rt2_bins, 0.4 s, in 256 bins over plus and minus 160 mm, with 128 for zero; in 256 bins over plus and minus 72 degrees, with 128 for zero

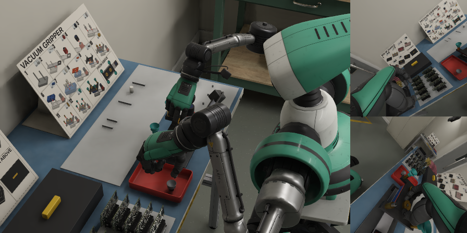R 437 -18 108, 17 0 -99, -3 100 -1, 20, tips 16 30 123, 23 66 125, 6 66 125, -10 40 63, -21 39 57. L 321 400 350, 0 0 -100, -100 0 0, 34, tips 15 -23 124, 24 -71 125, 7 -71 125, -10 -40 66, -21 -39 60. Base. Camera 28 1088 1169, 27 -70 -66, -93 -37 0

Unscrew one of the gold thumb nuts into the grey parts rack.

0 129 128 129 129 128 204 241 128 127 128 128 128 128 128 129 128 128 128 126 128 128 127 128 128 128 128 128 128 166 128 128 128 128 128 128 128 128 128 128 128 128 128 128 128 128 128 128
